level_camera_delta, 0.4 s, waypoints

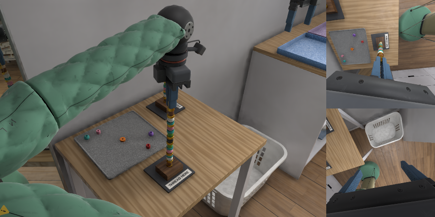R 481 349 972, 0 100 0, 80 0 60, 110. L 26 432 607, 0 100 0, 38 0 -92, 5. Base. Camera 712, 1 60 80, 100 -1 0

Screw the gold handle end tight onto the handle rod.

R500500500 L500500500500517500502 B500500500
